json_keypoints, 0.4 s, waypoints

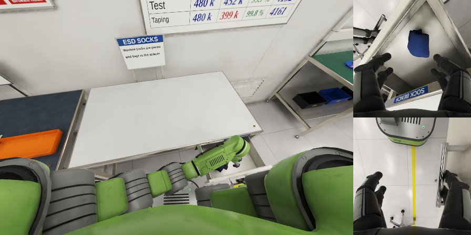R 102 -436 673, -3 18 -98, 98 17 0, 126, tips 18 -71 147, 18 71 147, -18 71 146, -18 -71 147. L 283 -320 803, 4 -18 -98, 57 81 -12, 89, tips 18 53 147, 18 -53 146, -18 -52 146, -18 53 146. Base. Camera 102 -5 1548, 55 -2 -83, -3 -100 0
{"right": {"points": [106.0, -456.9, 791.3, 30.5, -448.3, 673.2, 174.4, -423.0, 673.3], "thumb": [18.5, -71.2, 146.7], "index": [18.4, 71.4, 146.8], "middle": [-18.4, 70.6, 146.5], "ring": [-18.4, -71.1, 147.0]}, "left": {"points": [278.4, -298.3, 921.0, 314.7, -275.6, 796.3, 252.0, -364.0, 809.7], "thumb": [18.2, 52.8, 146.7], "index": [18.4, -52.5, 146.4], "middle": [-18.4, -52.5, 146.5], "ring": [-18.4, 52.7, 146.5]}, "base": [0.0, 0.0, 0.000]}

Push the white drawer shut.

{"right": {"points": [105.9, -456.7, 791.3, 30.3, -448.3, 673.2, 174.2, -423.2, 673.3], "thumb": [18.5, -71.1, 146.8], "index": [18.4, 71.3, 146.9], "middle": [-18.4, 70.0, 147.5], "ring": [-18.4, -71.0, 147.0]}, "left": {"points": [290.9, -246.2, 977.0, 321.5, -212.4, 853.2, 266.8, -307.1, 862.5], "thumb": [18.2, 53.0, 146.4], "index": [18.4, -52.9, 146.2], "middle": [-18.4, -52.8, 146.4], "ring": [-18.4, 53.3, 146.6]}, "base": [-0.1, 0.0, 0.000]}
